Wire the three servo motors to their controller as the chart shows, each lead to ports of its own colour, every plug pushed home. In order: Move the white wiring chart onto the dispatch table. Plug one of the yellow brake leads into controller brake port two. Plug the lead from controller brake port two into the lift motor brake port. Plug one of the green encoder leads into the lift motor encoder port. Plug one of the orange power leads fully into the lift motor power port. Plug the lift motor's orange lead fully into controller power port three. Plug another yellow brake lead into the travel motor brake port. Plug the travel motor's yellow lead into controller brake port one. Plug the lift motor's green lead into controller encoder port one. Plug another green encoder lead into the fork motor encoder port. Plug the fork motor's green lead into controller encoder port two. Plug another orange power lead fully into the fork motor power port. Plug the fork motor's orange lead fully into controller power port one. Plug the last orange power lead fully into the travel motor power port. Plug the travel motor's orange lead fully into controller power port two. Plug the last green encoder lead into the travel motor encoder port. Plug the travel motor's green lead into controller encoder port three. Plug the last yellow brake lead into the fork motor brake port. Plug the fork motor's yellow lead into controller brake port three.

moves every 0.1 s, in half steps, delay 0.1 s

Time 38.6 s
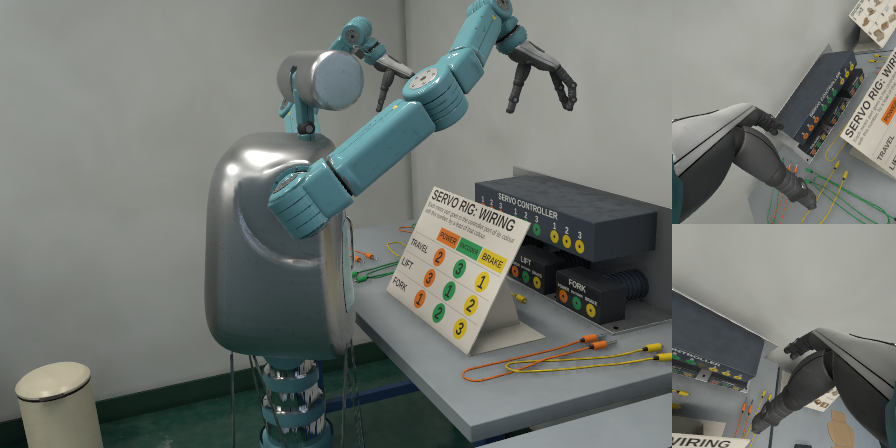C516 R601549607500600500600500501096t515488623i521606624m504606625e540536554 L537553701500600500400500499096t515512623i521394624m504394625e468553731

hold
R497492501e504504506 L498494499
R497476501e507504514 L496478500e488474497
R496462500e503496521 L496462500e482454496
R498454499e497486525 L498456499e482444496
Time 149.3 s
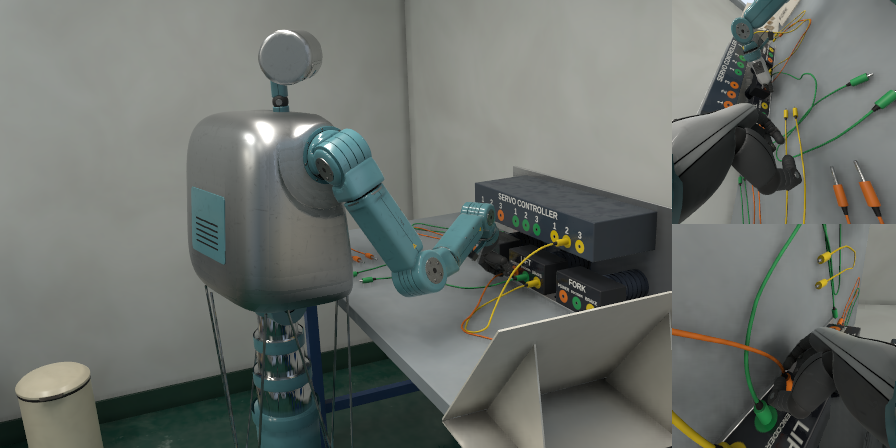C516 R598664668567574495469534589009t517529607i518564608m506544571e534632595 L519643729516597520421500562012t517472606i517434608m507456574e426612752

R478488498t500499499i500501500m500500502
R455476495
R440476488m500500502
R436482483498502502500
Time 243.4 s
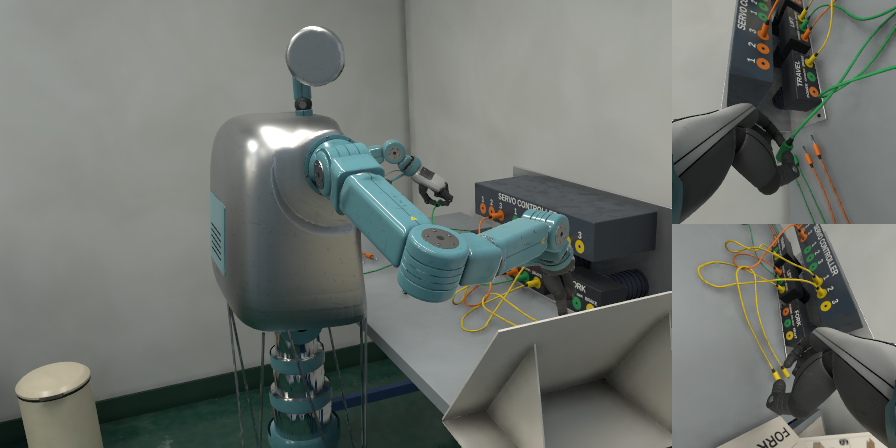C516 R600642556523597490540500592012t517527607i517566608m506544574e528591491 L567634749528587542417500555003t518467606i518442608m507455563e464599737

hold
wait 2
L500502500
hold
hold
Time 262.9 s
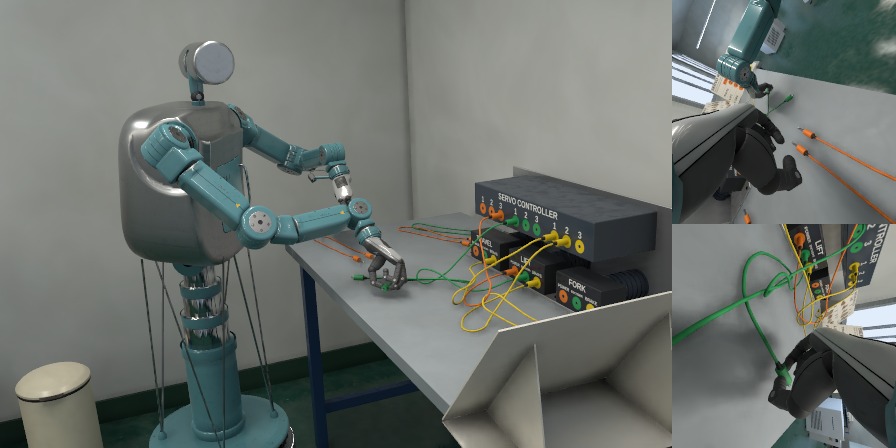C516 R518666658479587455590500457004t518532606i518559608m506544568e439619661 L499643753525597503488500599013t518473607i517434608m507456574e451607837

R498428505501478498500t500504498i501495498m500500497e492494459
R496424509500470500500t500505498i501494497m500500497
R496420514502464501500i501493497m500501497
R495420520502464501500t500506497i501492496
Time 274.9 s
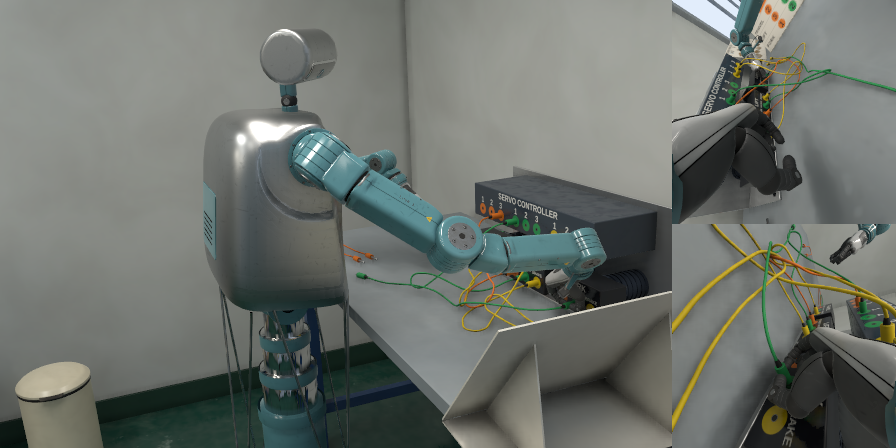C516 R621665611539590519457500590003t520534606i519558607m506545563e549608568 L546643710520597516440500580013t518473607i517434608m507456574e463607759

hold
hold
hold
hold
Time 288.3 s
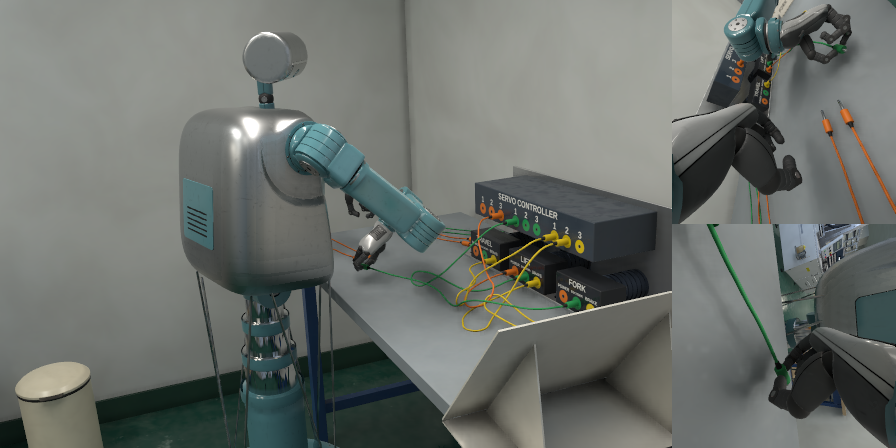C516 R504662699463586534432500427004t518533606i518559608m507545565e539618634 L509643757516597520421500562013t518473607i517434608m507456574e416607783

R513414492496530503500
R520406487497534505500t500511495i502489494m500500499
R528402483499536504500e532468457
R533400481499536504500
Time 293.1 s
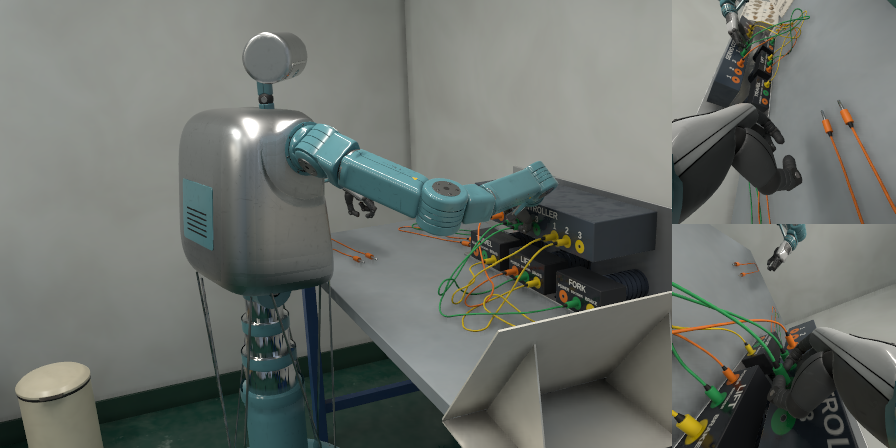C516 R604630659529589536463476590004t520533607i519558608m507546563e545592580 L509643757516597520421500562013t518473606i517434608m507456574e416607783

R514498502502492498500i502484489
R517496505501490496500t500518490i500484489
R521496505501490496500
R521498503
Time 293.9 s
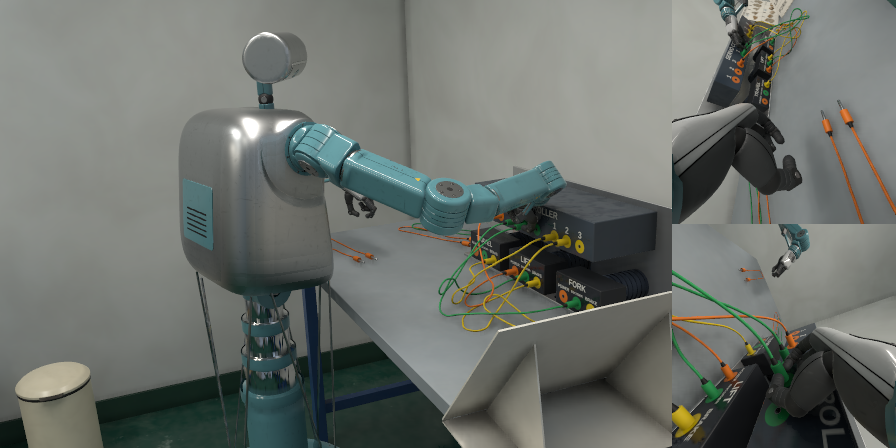C516 R606630659527588539455476586003t522533607i518558608m507546563e547594585 L509643757516597520421500562013t518473607i517434608m507456574e416607783

R514498502
hold
hold
R506498499t497513493i503487492
R500500500t499505498i501495498
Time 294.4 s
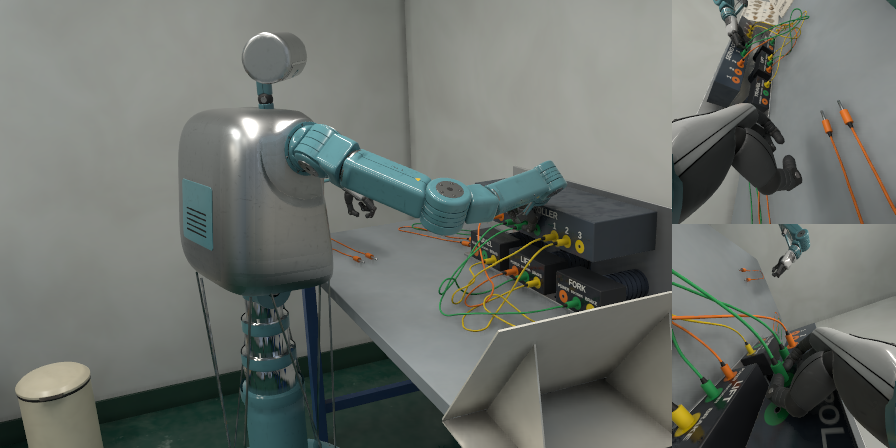C516 R607630660527588539455476586003t522533607i518558608m506546563e548594586 L509642757516597520421500562013t518473607i517434608m507456574e416607783

R498500500t500499500i500501500
Rt500499500
Rt501498500i500502500
R500498500t500497501i499503500
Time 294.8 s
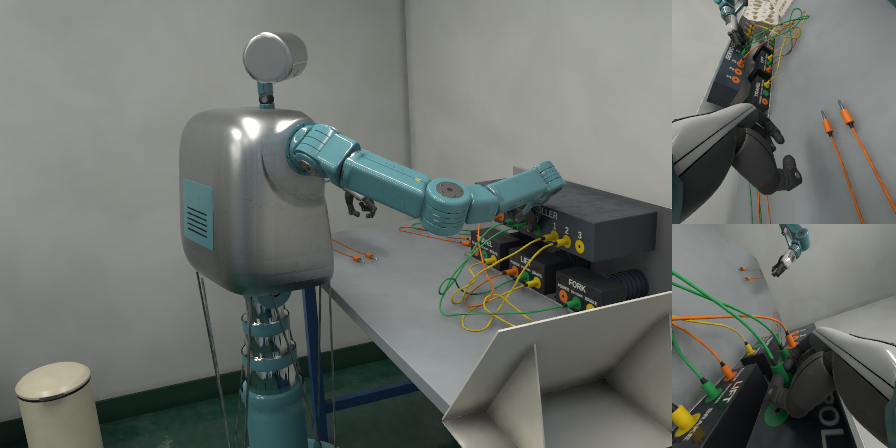C516 R606629659528588539456476586005t522532607i518559608m507546563e547594585 L509643757516597520421500562013t518473607i517434608m507456574e416607783

R491486491t499494500i499507499m500500502
R477474483t496494500m500498507
R464474477t496498499m500498508
R458480476t497501499i500501500m500499507
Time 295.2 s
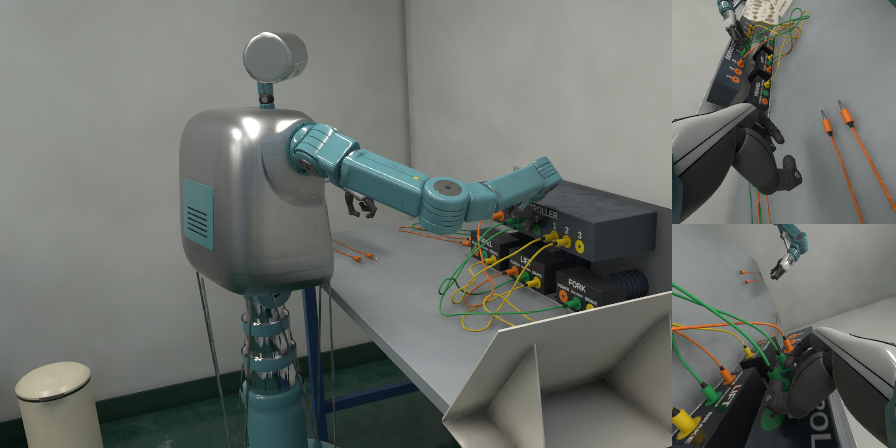C516 R603626657528588539456476587014t520526607i517565607m507544567e546592581 L509643757516597520421500562013t518473606i517434608m507456574e416607783

R459486482t499502499m500500505
R466492487
R481496493
R493500497
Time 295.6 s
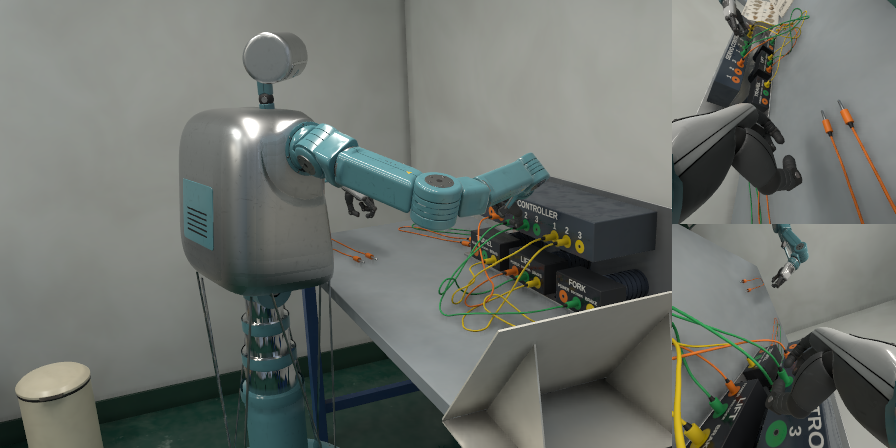C516 R595623654528588538456476587012t518527606i518566607m507544573e541587572 L509643757516597520421500562013t518473607i517434608m507456574e416607783

hold
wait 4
R502500498m500500501
hold
Rt499500500
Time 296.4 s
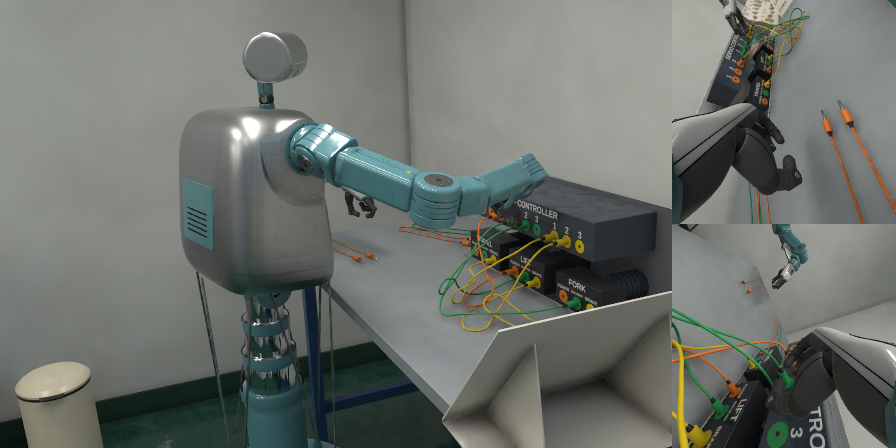C516 R595623653528588539456476586012t518527606i518566607m507544574e540587572 L509643757516597520421500562013t518473607i517434608m507456574e416607783

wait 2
B499502498
B498508494
B496517488
B493527481
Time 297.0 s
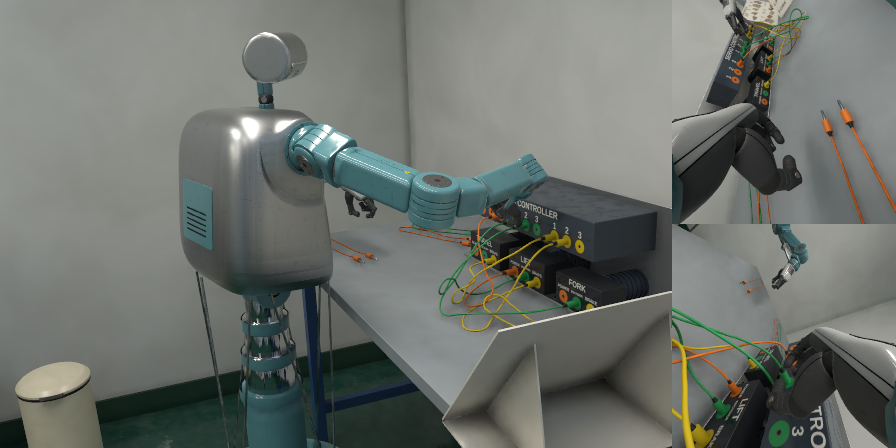C516 R595624653528588539457476587012t517528606i518566607m507543574e539587572 L509643757516597520422500563013t518473607i517434608m507456574e416607784

B491536475
B489543469
B488550464
B487556460
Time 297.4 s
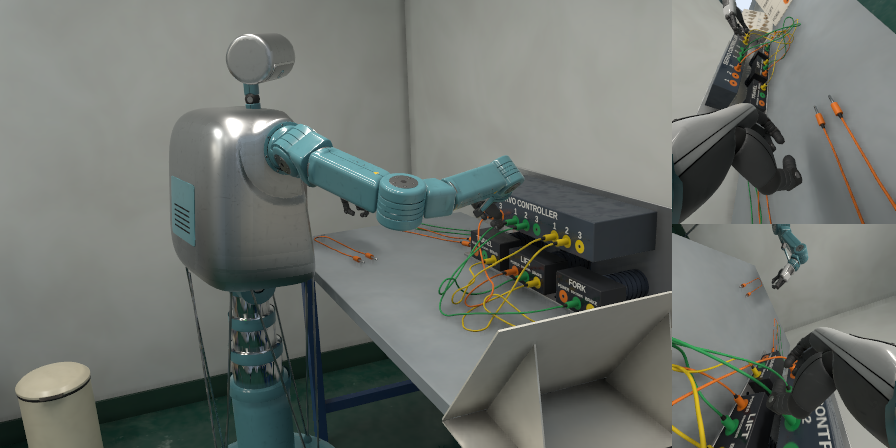C516 R582623652531588536463476590012t517528606i518566607m507543574e521587575 L505643762517597519427500568013t518473607i517434608m507456574e414607795

B486560457
B485563455
B484566453
B484567452
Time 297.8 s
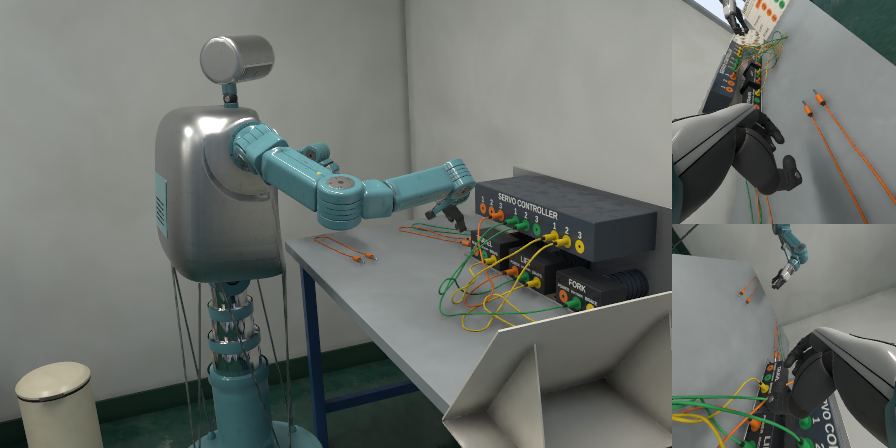C516 R561623652535588532475476594012t517528606i518566607m507543574e490587583 L498643771519597517436500577013t518473607i517434608m507456574e413607816

B485566453
R501500502 B486564454
Re502492499 B486561456
B486557459
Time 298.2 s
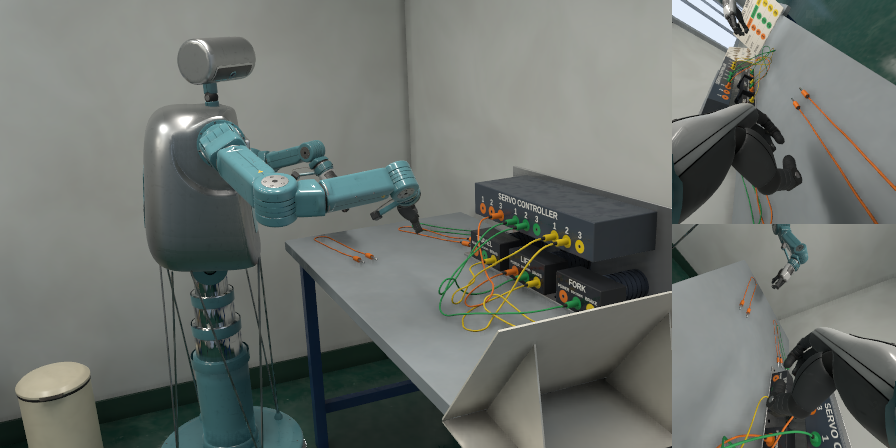C516 R537623655539588527489476596012t517528606i518566607m507543574e457587598 L492643783522597514448500585013t518473607i517434608m507456574e414607839

B487551464
B489545468
B491537473
B493529479
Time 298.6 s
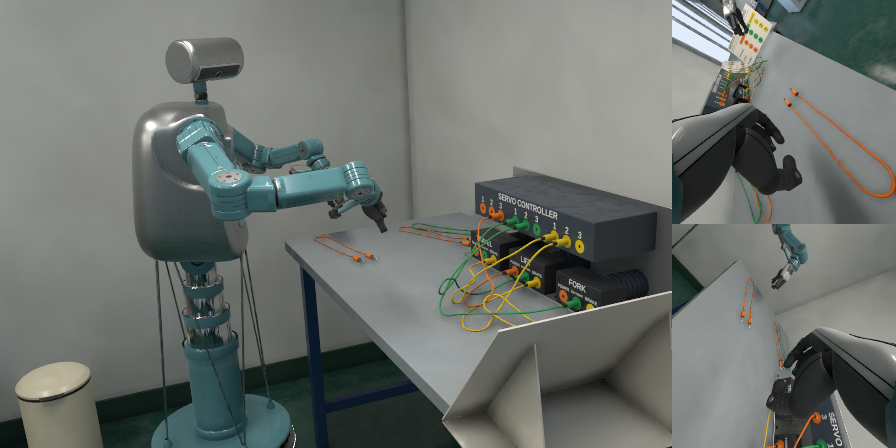C516 R518623661542588522500476597012t517528606i518566607m507543574e432586612 L488643792523597511458500591013t518473607i517434608m507456574e417607857

B495520486
B497511492
hold
hold
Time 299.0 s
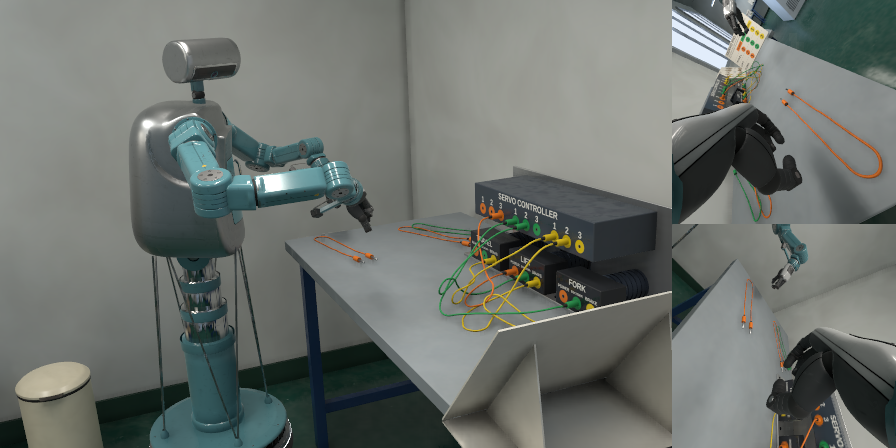C516 R511623664543588520504476597012t517528606i518566607m507543574e423586619 L487643796524597510462500593013t518473607i517434608m507456574e419607864

hold
hold
hold
R502510529498508497500
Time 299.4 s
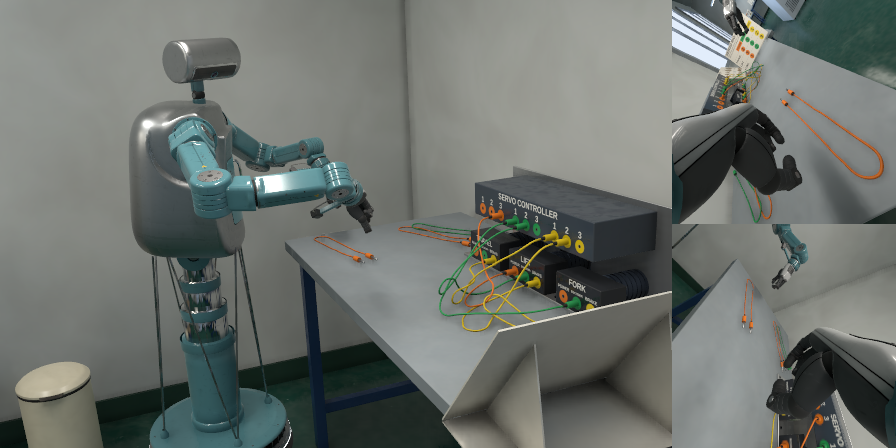C516 R511623663543588520504476597012t517528606i518566607m507543574e423586619 L487643796524597510462500593013t518473607i517434608m507456574e419607864

R503520559495518497500
R501528584493526495500
R500530597491530492500
R496530598493528491500e515510509
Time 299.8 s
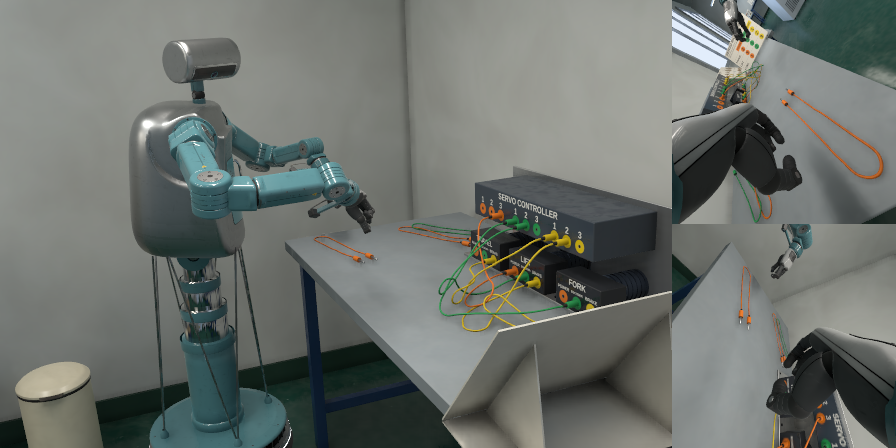C516 R512627673547588512515479597012t517528606i518566607m507543574e422586619 L487643796524597510462500593013t518473607i517434608m507456574e419607864

R493526590495524491500
R490526587494524492500
R491528589492526493500
R491528589491530492500
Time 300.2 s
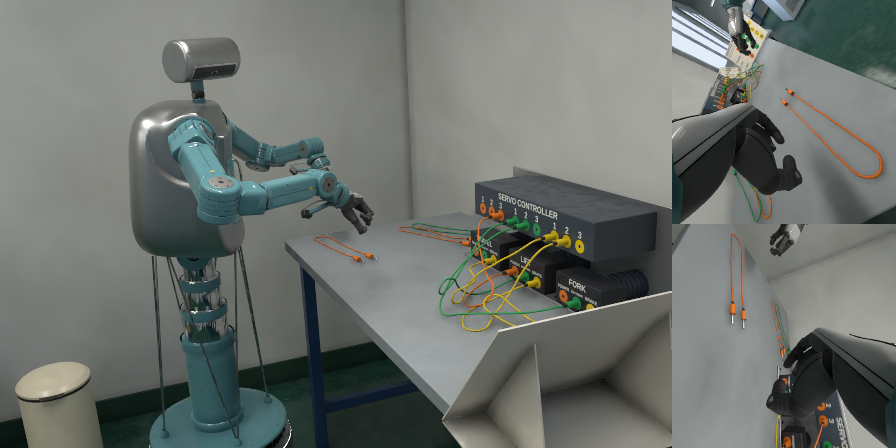C516 R511633692552585497532483593012t517528606i518566607m507543574e426592623 L487643796524597510462500593013t518473607i517434608m507456574e419607864

R489530588491532492500
R487530590489534493500
R486532585488534494500
R487532580485534494500
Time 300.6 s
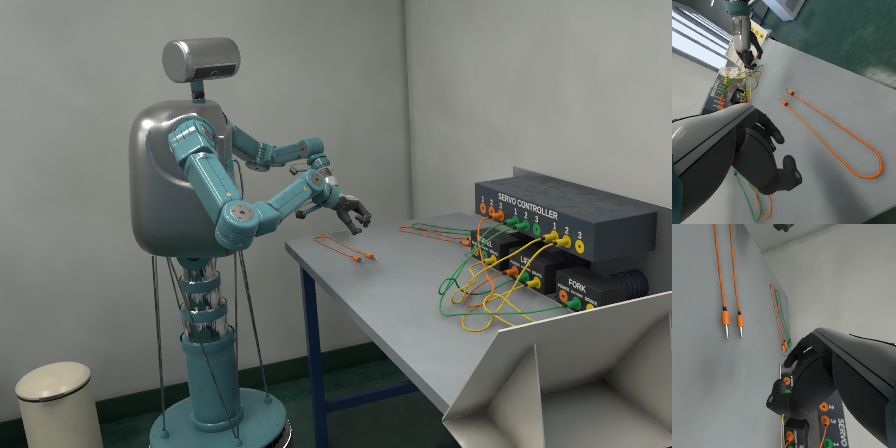C516 R508640710553582480551487585012t517528606i518566607m507543574e433612639 L487643796524597510462500593013t518473607i517434608m507456574e419607864

R486532572486532496500
R484530567486532496500
R486530557485532497500
R489528550486530498500
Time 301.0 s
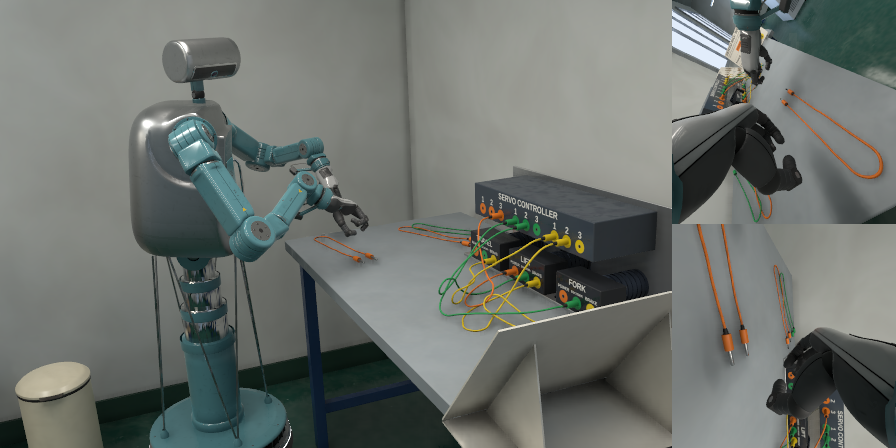C516 R505646725549578460570493571012t517528606i518566607m507543574e436627663 L487643796524597510462500593013t518473607i517434608m507456574e419607864

R491526540487530500500
R492526529489528499500e515504567
R497528518489524499500e514500550
R499534511492518499500e503502536
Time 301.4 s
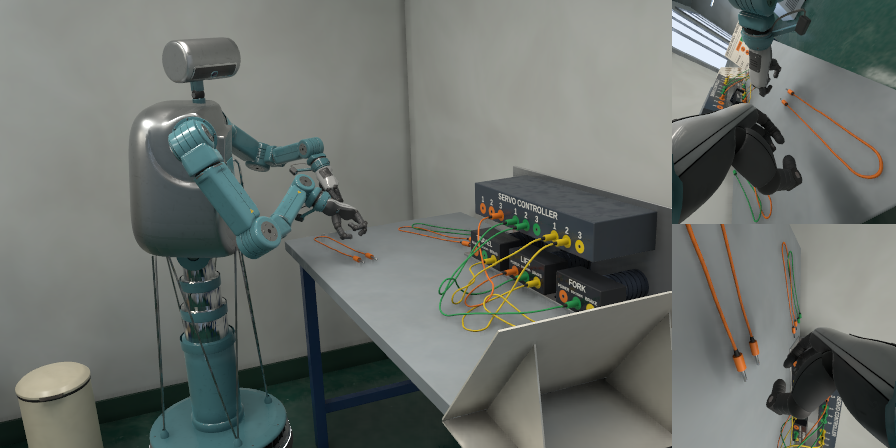C516 R503652733539573444584498555012t517528606i518566607m507543574e438631681 L487643796524597510462500593013t518473606i517434608m507456574e419607864

R499542506496510501500
R498542501
R499526498
R500510500
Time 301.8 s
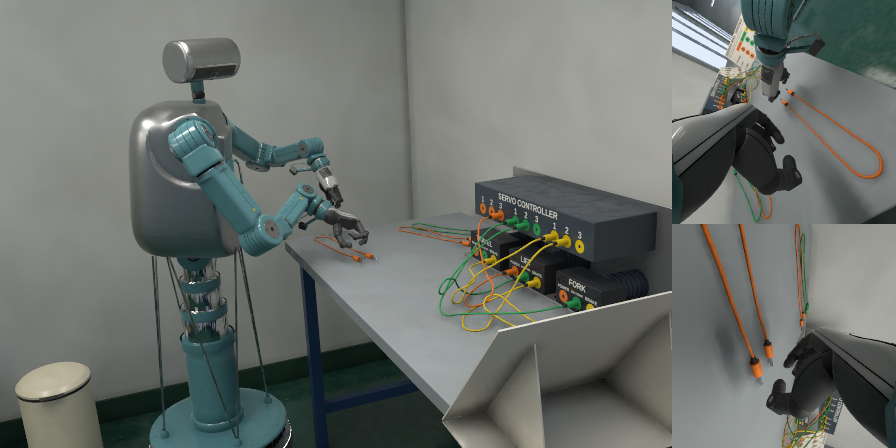C516 R502660734533570437588500547012t517528606i518566607m507543574e438631686 L487643796524597510462500593013t518473607i517434608m507456574e419607864

hold
R500500500
R502504499
R502520499
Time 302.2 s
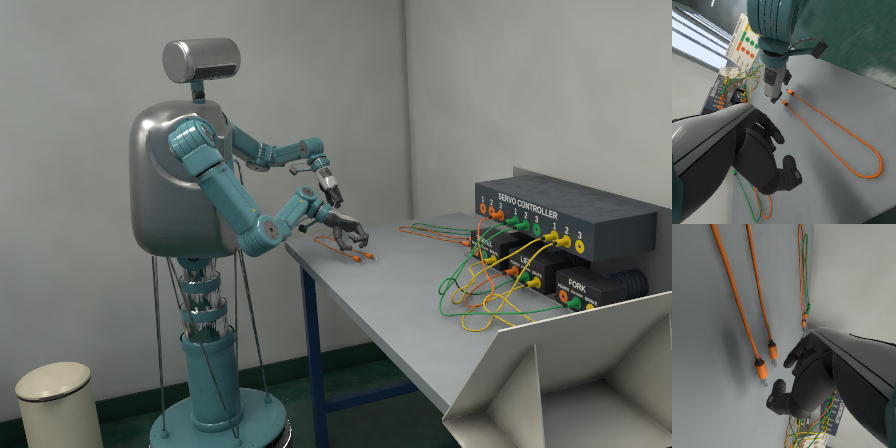C516 R502661734533571438588500547012t517528606i518566607m507543574e437632686 L487643796524597510462500593013t518473607i517434608m507456574e419607864

R500534497
R498536497
R495530497502500499500
R490522497502506499500
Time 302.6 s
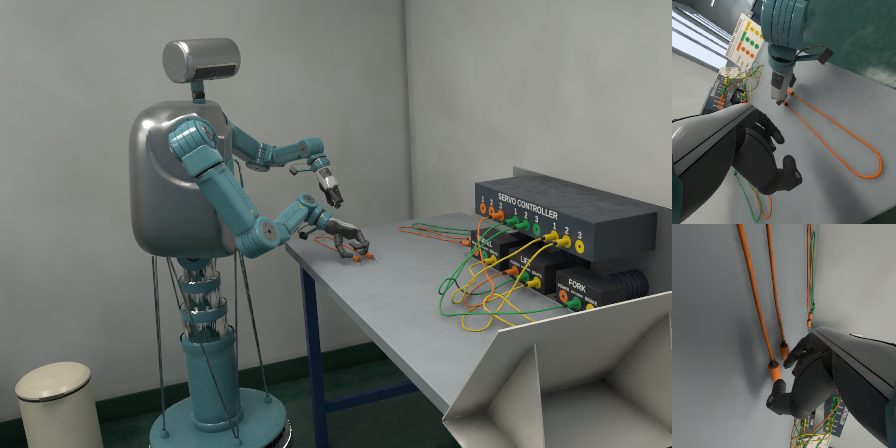C516 R502667734533571438588500547012t517528606i518566607m507543574e436632686 L487643796524597510462500593013t518473607i517434608m507456574e419607864

R490516497500510500500
hold
hold
R500500500
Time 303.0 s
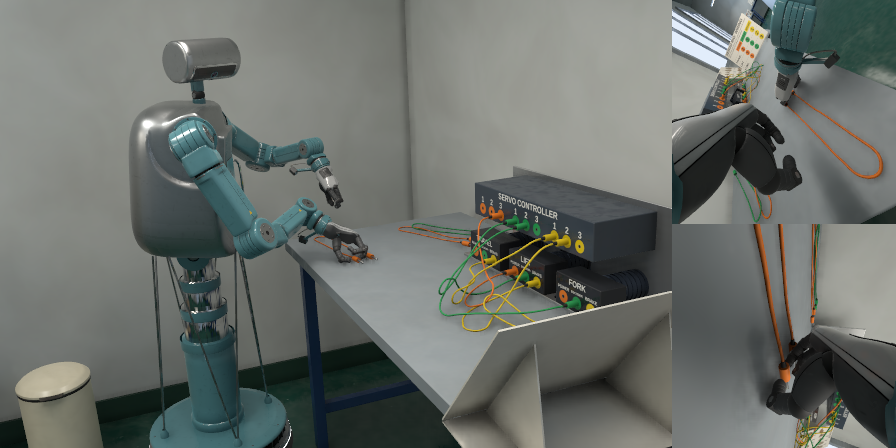C516 R501670734531571436590500543012t517528606i518566607m507543574e434633687 L487643796524597510462500593013t518473607i517434608m507456574e419607864

Rt500505500i500495500
hold
Ri501495500
Ri501495500
